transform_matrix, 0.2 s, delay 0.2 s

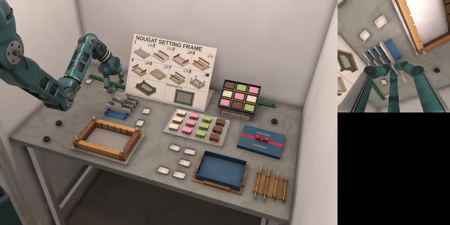R 531 137 154, 0 0 -100, -79 62 0, 1, tips 0 -8 152, 10 6 153, -7 4 152. Base. Camera -198 -873 1012, 57 53 -63, 68 -74 0
matrix: -0.616 -0.788 0.003 0.531 -0.788 0.616 0.000 0.137 -0.002 -0.002 -1.000 0.154; gripper: 0.001; thumb: 0.000 -0.008 0.152; index: 0.010 0.006 0.153; middle: -0.007 0.004 0.152
base: 0.000 0.000 0.000

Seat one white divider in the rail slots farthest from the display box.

matrix: -0.616 -0.788 0.003 0.531 -0.788 0.616 0.000 0.137 -0.002 -0.003 -1.000 0.155; gripper: 0.000; thumb: 0.000 -0.001 0.149; index: -0.001 -0.001 0.147; middle: 0.001 -0.001 0.147
base: 0.000 0.000 -0.032
